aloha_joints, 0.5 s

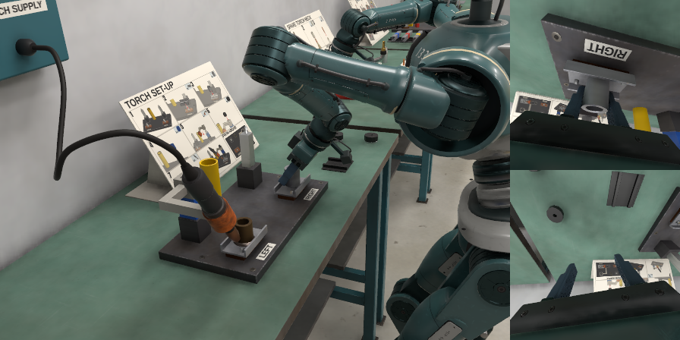R joints 118 72 -111 128 -96 70 -137, 428 -259 1045, 41 11 -91, -26 97 0, 69. L joints 109 14 -128 124 50 -67 122, 421 49 922, 58 -2 -82, 3 100 0, 37. Torso joints 410. Base. Camera -2 1069 1460, 41 -81 -42, -91 -42 -7
[1.906, 0.244, -2.227, 2.170, 0.881, -1.168, 2.133, 0.34, 2.066, 1.249, -1.939, 2.242, -1.681, 1.230, -2.390, 0.63, 0.410, 0.000, 0.000, 0.000]

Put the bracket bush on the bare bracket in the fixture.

[1.894, 0.242, -2.231, 2.164, 0.870, -1.169, 2.138, 0.47, 2.066, 1.249, -1.939, 2.242, -1.681, 1.230, -2.390, 0.63, 0.410, 0.000, 0.000, 0.000]
